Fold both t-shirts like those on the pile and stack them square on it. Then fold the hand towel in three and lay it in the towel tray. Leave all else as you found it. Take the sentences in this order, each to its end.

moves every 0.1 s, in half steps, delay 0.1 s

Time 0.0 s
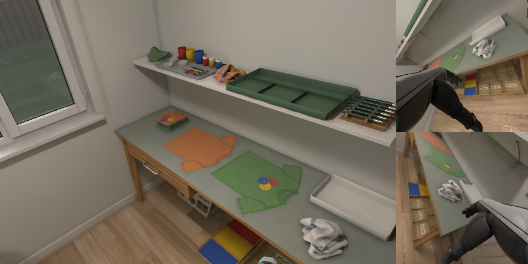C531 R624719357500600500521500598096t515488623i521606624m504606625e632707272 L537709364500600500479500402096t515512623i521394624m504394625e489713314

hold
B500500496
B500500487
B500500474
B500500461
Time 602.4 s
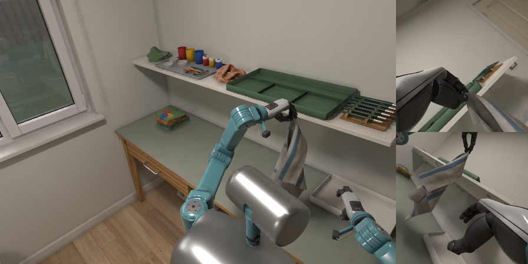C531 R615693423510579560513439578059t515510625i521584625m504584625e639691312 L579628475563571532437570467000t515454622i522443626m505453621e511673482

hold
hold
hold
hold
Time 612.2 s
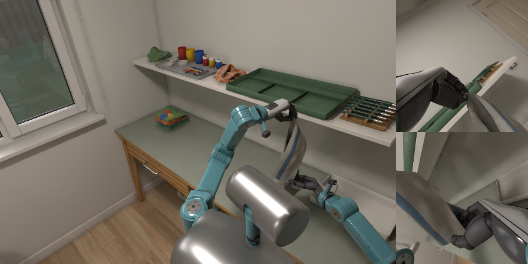C531 R582690457416503555552537577032t515523624i521570625m504571625e632708348 L579628475563571532437570467000t515454622i522443626m505453621e511673482

hold
hold
hold
hold
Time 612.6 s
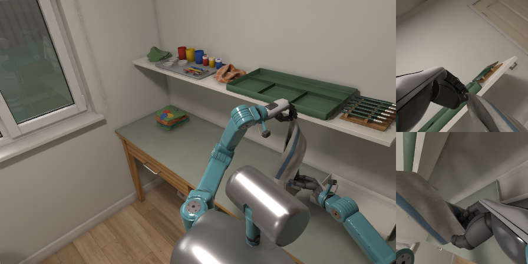C531 R582690457416503555552537577032t515523624i521570625m504571625e632708348 L579628475563571532437570467000t515454622i522443626m505453621e511673482

hold
hold
hold
hold
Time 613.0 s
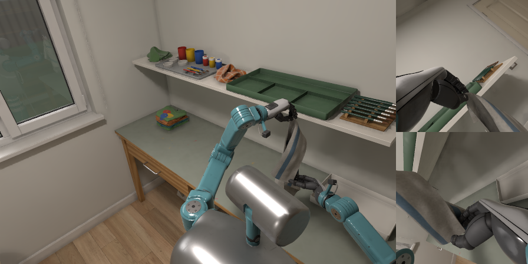C531 R582690457416503555552537577032t515523624i521570625m504571625e632708348 L579628475563571532437570467000t515454622i522443626m505453621e511673482

R498500502t500503500i500497500m500497500
R495498503t500504500i500498500m500499500
Rt501517496i499489497m500495498
R496500501t500503500i500497500m500496500
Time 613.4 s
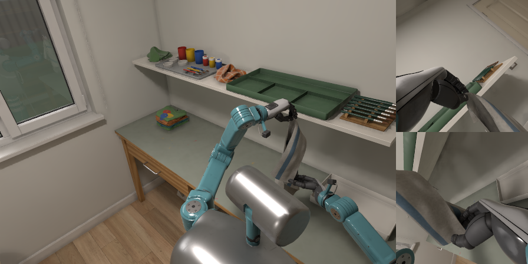C531 R582689457416503555552537577028t515525624i521569625m504569625e632708349 L579628475563571532437570467000t515454622i522443626m505453621e511673482

Rt500501501i500494501m500491501
R496500499t499498502i500500502m500497501
Ri500496500m500495500
R498500502t500504500i500494500m500495500
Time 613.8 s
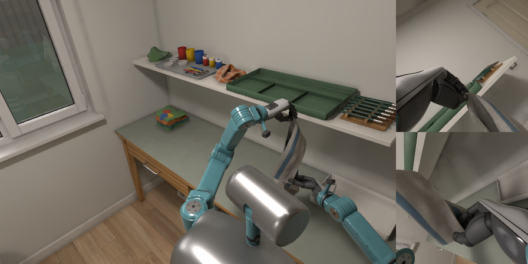C531 R581689457416503555552537577017t515531624i521563625m504563625e632708349 L579628475563571532437570467000t515454622i522443626m505453621e511673482

R498500502t500505500
Ri500494500m500495500
Rt500504500i500494500m500495500
Rt500504500i500494500m500495500
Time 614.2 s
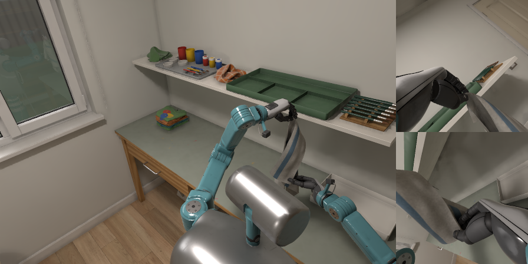C531 R581689458416503555552537577006t515535624i521556626m504557625e632708349 L579628475563571532437570467000t515454622i522443626m505453621e511673482

Rt500505500i500493499m500495500
Rt500505500i500493498m500494500
Rt500507499m500494499
Rt501516494i499487495m500495497
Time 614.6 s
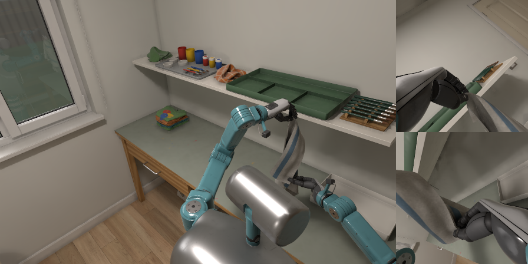C531 R581689458416503555552537577000t515537625i521552626m504551626e632708349 L579628475563571532437570467000t515454622i522443626m505453621e511673482

Rt503532486i497478490m501490494
Rt506544475i495470483m501486491
Rt506543475
hold
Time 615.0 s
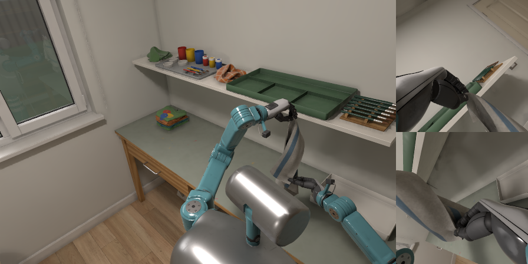C531 R581690458416503555552537577000t514540625i522549625m505548625e632708349 L579628475563571532437570467000t515454622i522443626m505453621e511673482

R498502500498500500500
R500500500i495472483
hold
Rt507540476
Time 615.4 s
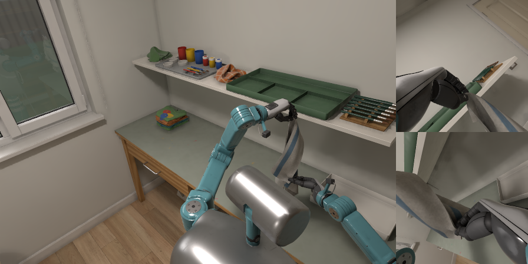C531 R581689458416503555552537577000t514541624i522548625m505549625e632708350 L579628475563571532437570467000t515454622i522443626m505453621e511673482

Rm500486491
hold
hold
hold
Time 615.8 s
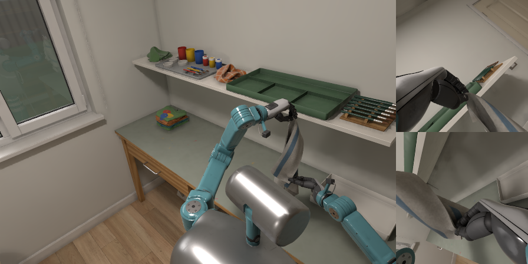C531 R581689458416503555552537577000t514542624i522548625m505549625e632708350 L579628475563571532437570467000t515454622i522443626m505453621e511673482

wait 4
R506494491499500494500 L498500502
R514486482499502485500 L495502503
R522478472499504475500 L491502502500498500500
R525472466498504471500 L489502504
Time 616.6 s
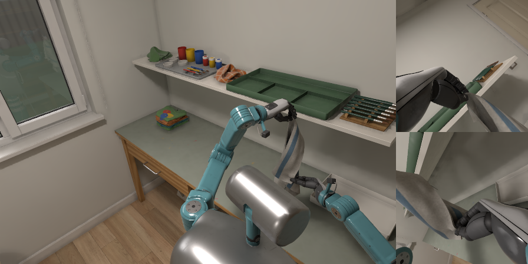C531 R583688455417510555555534576000t514542624i522548625m505549625e633706348 L578628475563571532437570467000t515454622i522443626m505453621e511673482

R527468465496504469500 L489502506500498502500
R527466467496506467500e520444473 L491504506
R527468467496506467500m500486492 L491504504
R527470469498504467500 L493504503500498500500
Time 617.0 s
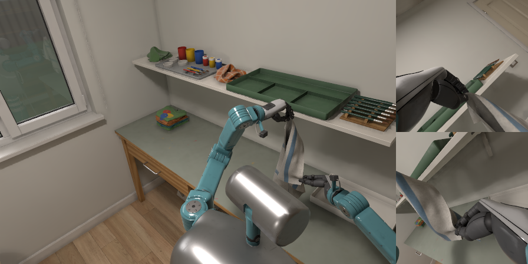C531 R589682448424529558565521573000t514542624i522548625m505549625e637696343 L576629476562572533437570466000t515454622i522443626m505453621e509673482

R527470469498504467500 L494506501
R525468466496504467500 L494506499500498502500
R525464466496504469500 L494508499
R525462468496504469500 L494508499
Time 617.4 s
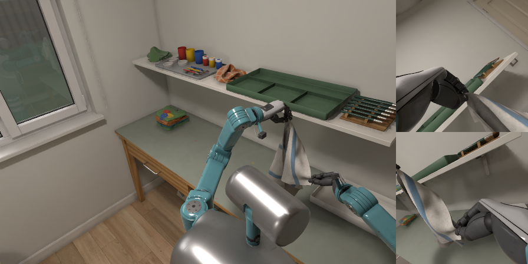C531 R595676441436548560571507571000t514542624i522548625m505549625e639686338 L575630476561572534437569465000t515454622i522443626m505453621e508674483

R526462472496504467500 L494510499498498500500
R525464474496504467500 L494512499498498502500
R521464474498506467500 L494512497
R520462473498506467500 L494512497500498500500
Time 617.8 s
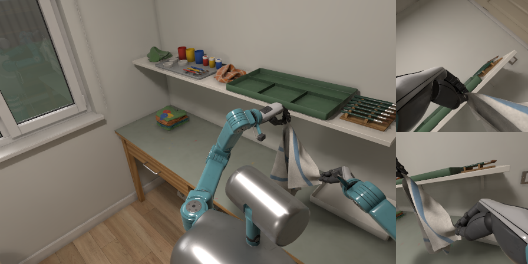C531 R601669435451562561573491568000t514542624i522548625m505549625e640677334 L573632476560573534437569464000t515454622i522443626m505453621e508675483

R519462475496504467500 L496514497500498500500
R519462477496504469500e494458487 L497516495
R518462479496504469500e492456490 L500518492500498502500
R516462481498506467500 L500518490
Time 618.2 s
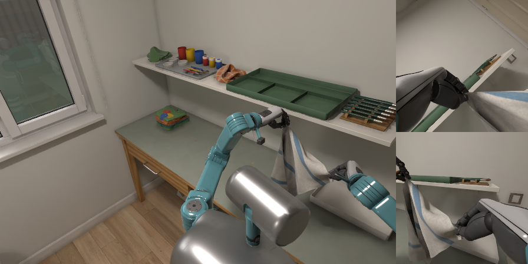C531 R605661430469573561571476566000t514542624i522548625m505549625e639669331 L573636475559573534437569463000t515454622i522443626m505453621e507677484

R516464483498506467500 L500520490
R515464485496504467500 L500520490e494506501
R515462485496504467500 L500522488498498502500e489504504
R513462484498504467500 L500524488e487502504
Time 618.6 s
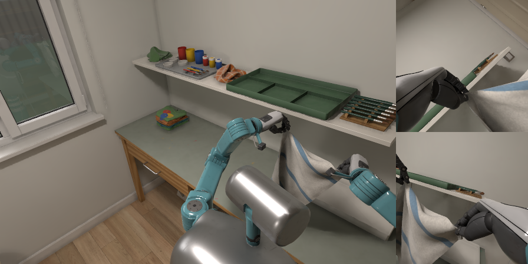C531 R610653426490579560566460564000t514542624i522548625m505549625e637662330 L573640473559573535437568463000t515454622i522443626m505453621e506679484

R513468486498506467500 L505526487e483502505
R511470488496506467500 L507526485500498500500
R510472490496504467500 L507528483
R512472490498504469500 L508530481
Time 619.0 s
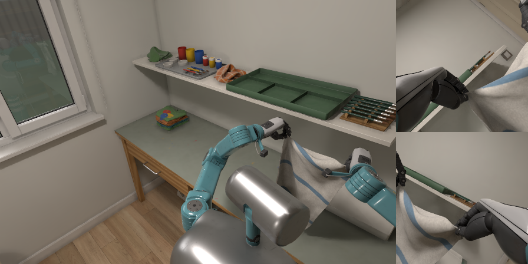C531 R613646423511580558557447562000t514542624i522548625m505549625e635656329 L573645470558574535437568461000t515454622i522443626m505453621e504680485

R512470492498506469500 L506532481500500502500
R507470493498506469500 L504530480500498502500e496502501
R505476493497504473500 L505526483e491496502
R505484495498502479500 L506518489e491496502
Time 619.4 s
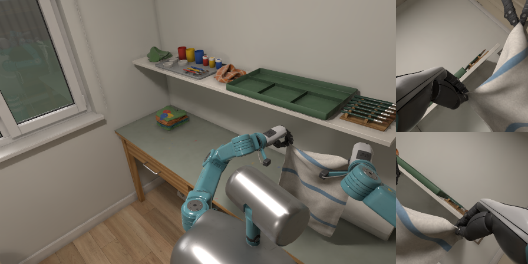C531 R616640421531577556546436561000t514542624i522548625m505549625e633651329 L575652466557574536437567461000t515454622i522443626m505453621e504682485

R503490496498502487500 L505510493e496496501
hold
hold
R500500500
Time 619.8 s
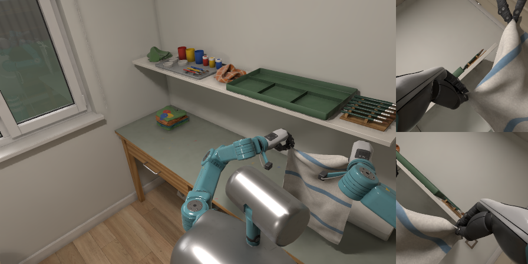C531 R616638421538575555542433562000t514543624i522548625m505549625e632650328 L576654465557574536437567461000t515454622i522443626m505453621e503682485

hold
hold
hold
hold
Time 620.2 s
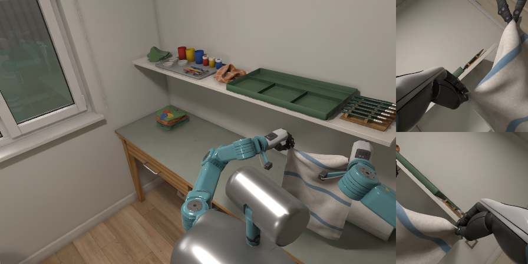C531 R617638421537575555542433562000t514543624i522548625m505549625e632650328 L576654465557574536437567461000t515454622i522443626m505453621e503682485

hold
hold
hold
hold
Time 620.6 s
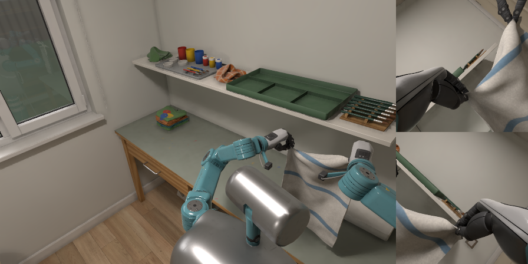C531 R617638421537575555542433562000t514543624i522548625m505549625e632650328 L576654465557574536437567461000t515454622i522443626m505453621e503682485

hold
hold
hold
hold
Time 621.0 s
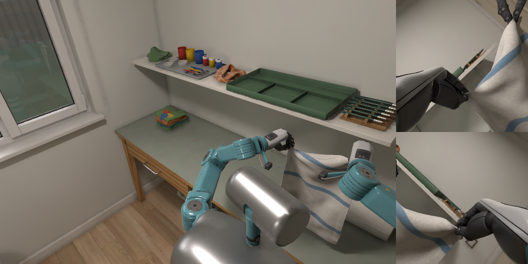C531 R617638421537575555542433562000t514543624i522548625m505549625e632650328 L576654465557574536437567461000t515454622i522443626m505453621e503682485

hold
hold
hold
hold
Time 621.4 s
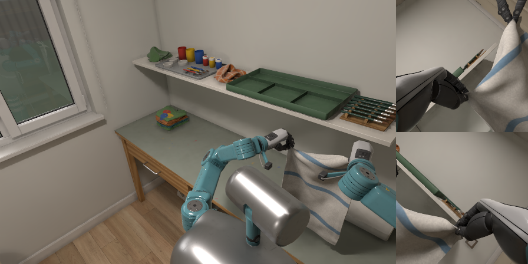C531 R617638421537575555542433562000t514543624i522548625m505549625e632650328 L576654465557574536437567461000t515454622i522443626m505453621e503682485

hold
hold
hold
B498504500
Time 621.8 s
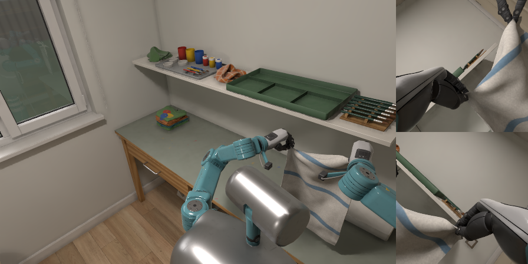C531 R617638421537575555542433562000t514543624i522548625m505549625e632650328 L576654465557574536437567461000t515454622i522443626m505453621e503682485

B494513500
B490523500
B486532500
B482539500
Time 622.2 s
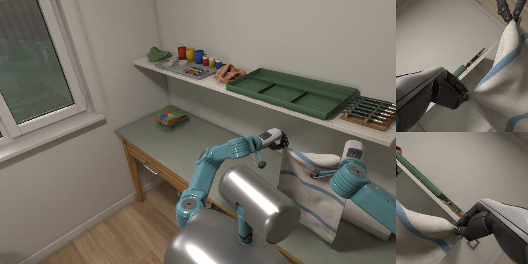C531 R612638423537575555542433561000t514543624i522548625m505549625e627650331 L571654467556574536437567461000t515454622i522443626m505453621e498682487

B479546499
B476552499
B474556500
R498500502 B473558500
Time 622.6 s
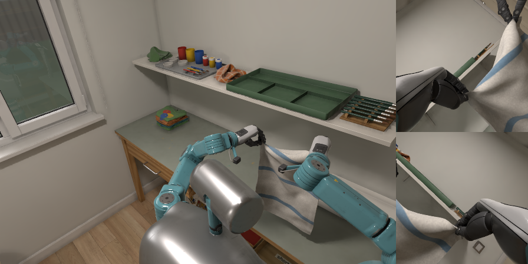C531 R591638431537575555542433561000t514543624i522548625m505549625e607650339 L550654475557574536437567461000t515454622i522443626m505453621e478682496

B473560500
B474559499
B474557499
B476553500
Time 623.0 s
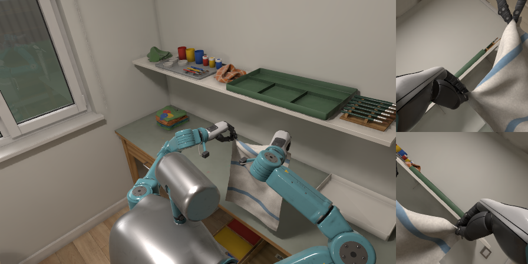C531 R561638444538575555542433561000t514543624i522548625m505549625e580650350 L520654488557574536437567461000t515454622i522443626m505453621e451682507

B478548500
B481542500
B484535500
B488526500
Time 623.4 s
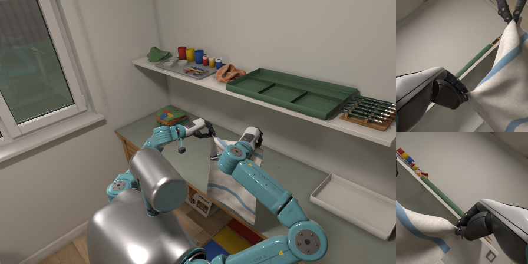C531 R540638453538575555542433561000t514543624i522548625m505549625e558650359 L499654497557574535437567461000t515454622i522443626m505453621e429682517

B492517499
B497507500
hold
hold
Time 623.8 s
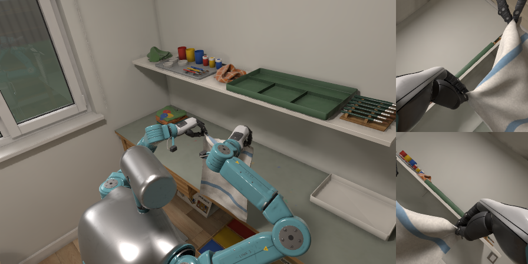C531 R534638455538575555542433561000t514543624i522548625m505549625e549650363 L493654500557574535437567461000t515454622i522443626m505453621e421682520

hold
hold
hold
hold
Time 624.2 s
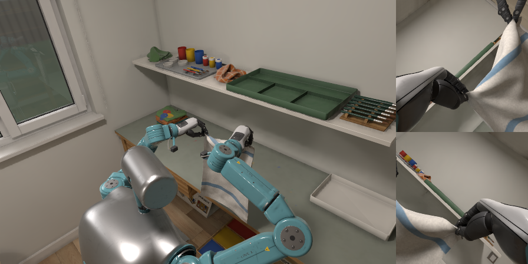C531 R534638455538575555542433561000t514543624i522548625m505549625e550650363 L493654499557574536437567461000t515454622i522443626m505453621e421682520

hold
hold
hold
hold
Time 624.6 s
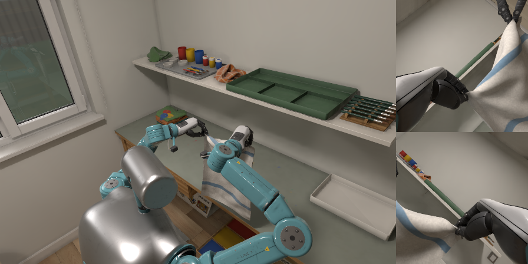C531 R534638455538575555542433561000t514543624i522548625m505549625e550650363 L493654499557574536437567461000t515454622i522443626m505453621e421682520

hold
hold
hold
hold
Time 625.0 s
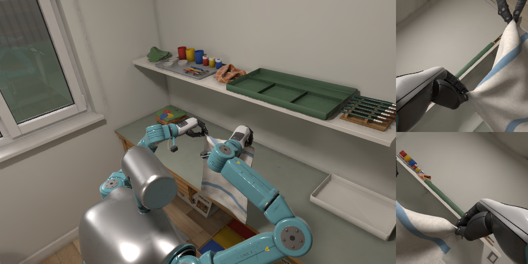C531 R534638455538575555542433561000t514543624i522548625m505549625e550650363 L493654499557574536437567461000t515454622i522443626m505453621e421682520

hold
hold
hold
hold
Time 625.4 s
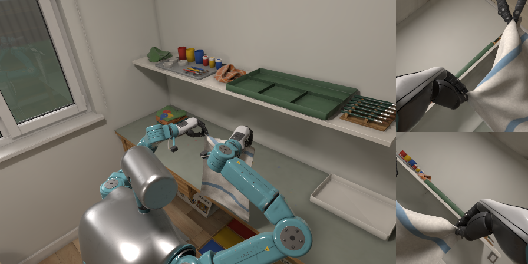C531 R534638455538575555542433561000t514543624i522548625m505549625e550650363 L493654499557574536437567461000t515454622i522443626m505453621e421682520

hold
hold
hold
hold
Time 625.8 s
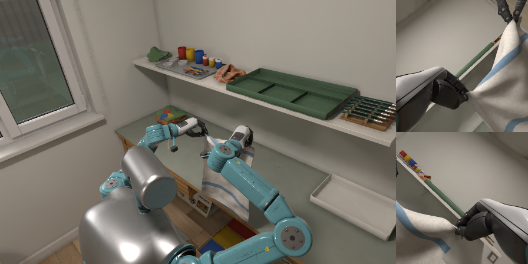C531 R534638455538575555542433561000t514543624i522548625m505549625e550650363 L493654499557574536437567461000t515454622i522443626m505453621e421682520

hold
hold
hold
hold
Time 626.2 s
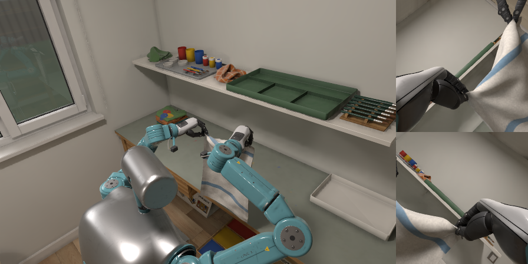C531 R534638455538575555542433561000t514543624i522548625m505549625e550650363 L493654499557574536437567461000t515454622i522443626m505453621e421682520

hold
hold
hold
hold
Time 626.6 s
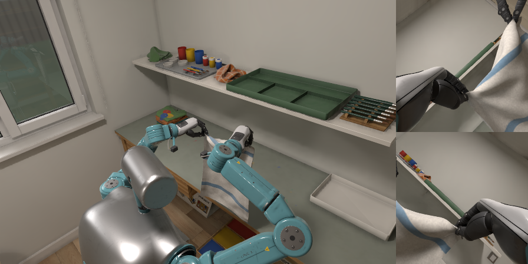C531 R534638455538575555542433561000t514543624i522548625m505549625e550650363 L493654499557574536437567461000t515454622i522443626m505453621e421682520

hold
hold
hold
hold
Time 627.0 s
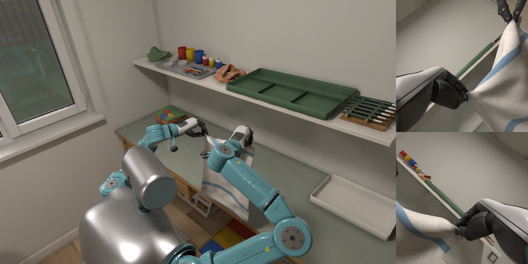C531 R534638455538575555542433561000t514543624i522548625m505549625e550650363 L493654499557574536437567461000t515454622i522443626m505453621e421682520

hold
R500516500 L502516500
R500536500498500502500 L502536500498500502500
R500556498495502503500 L500554502497500504500
R500566498495502503500 L498566502497500506500
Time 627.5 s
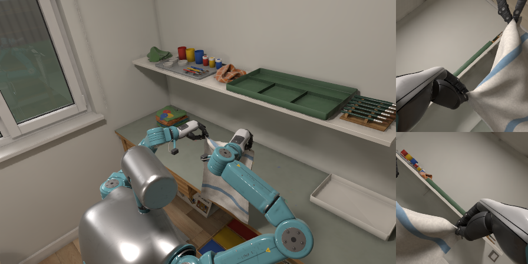C531 R534642455537575555543434562000t514543624i522548625m505549625e551651363 L493657499556575535437566460000t515454622i522443626m505453621e420684520

R498572500495502503500 L496574497497500506500
R498572502495500503500e509524498 L498576498497500506500
R497572504493500503500 L498576500497500506500
R498570502493502503500 L498574500497498506500
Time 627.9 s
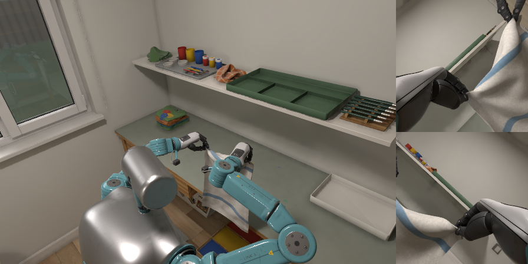C531 R534659455536578551545437564000t514543624i522548625m505549625e553657362 L493675499553578533434563459000t515454622i522443626m505453621e416694521

R502568502495502503500 L500570500497500506500
R506570503495502503500 L504566501495500505500
R509568504495502503500 L506566503495500505500e475532493
R513566507495502503500 L509566504497500506500e475530493
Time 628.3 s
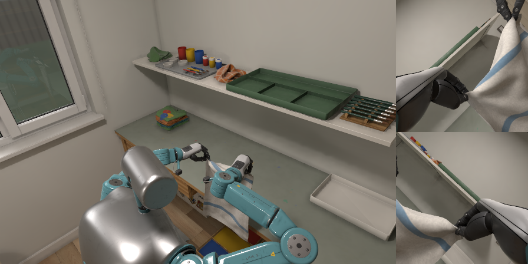C531 R534674456535581548547441565000t514543624i522548625m505549625e555664363 L493689499550581531432559457000t515454622i522443626m505453621e410703519

R521568516495500503500 L514566511e475530491
R530570526495500503500 L521564518497500504500
R538572534495502503500e504536509 L528562526497500506500
R541570541495502503500e504534513 L533560531497500506500
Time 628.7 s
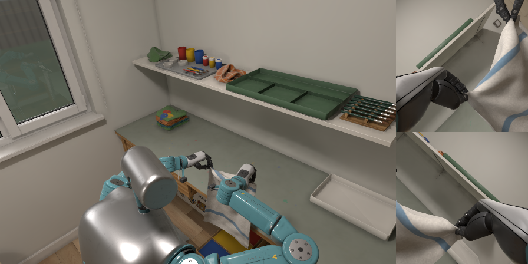C531 R539688460533583545549444567000t514543624i522548625m505549625e557672364 L497703502547583530430556456000t515454622i522443626m505453621e405710518

R546568546495502503500e503534515 L534560535497500504500
R551566551495502503500 L535558538497500504500
R553562551496502501500 L538556536497500504500
R553562551498500502500 L538554534497500504500
